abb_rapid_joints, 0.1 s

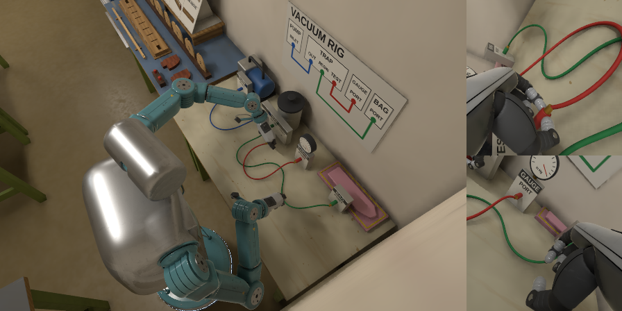R joints 29 21 -38 138 1 -107 42, 431 -127 93, 12 0 -99, 99 2 12, 14, tips 17 26 106, 17 68 108, 6 43 74. L joints 85 36 -92 71 113 -49 -70, 590 153 36, 20 1 -98, -3 100 0, 4, tips 17 -33 106, 19 -59 108, 7 -44 66. Torso joints 277. Base. Camera 172 -425 1179, 19 46 -87, 88 -48 -6
T_ROB_R: MoveAbsJ [29.3,20.6,-37.7,138.1,1.4,-106.7,41.9], vmax, fine, tool0;
T_ROB_R: g_MoveTo 14.3;
T_ROB_R: Set_thumb [16.8,26.4,106.0];
T_ROB_R: Set_index [17.1,67.9,107.6];
T_ROB_R: Set_middle [6.5,43.4,74.0];
T_ROB_L: MoveAbsJ [85.5,35.9,-91.9,71.2,112.7,-49.1,-69.7], vmax, fine, tool0;
T_ROB_L: g_MoveTo 4.1;
T_ROB_L: Set_thumb [17.4,-32.7,106.1];
T_ROB_L: Set_index [18.5,-59.2,107.6];
T_ROB_L: Set_middle [6.5,-44.4,66.4];
Set_torso [276.7];
Set_base [0.0,0.0,0.0];

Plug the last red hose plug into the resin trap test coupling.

T_ROB_R: g_MoveTo 13.9;
T_ROB_R: Set_thumb [16.8,26.0,106.2];
T_ROB_R: Set_index [17.7,68.4,107.6];
T_ROB_R: Set_middle [6.5,43.3,73.4];
T_ROB_L: MoveAbsJ [85.2,34.7,-91.4,68.8,113.1,-49.9,-70.9], vmax, fine, tool0;
T_ROB_L: g_MoveTo 1.5;
T_ROB_L: Set_thumb [17.2,-34.0,105.0];
T_ROB_L: Set_index [19.1,-55.4,105.8];
T_ROB_L: Set_middle [6.5,-44.4,66.3];
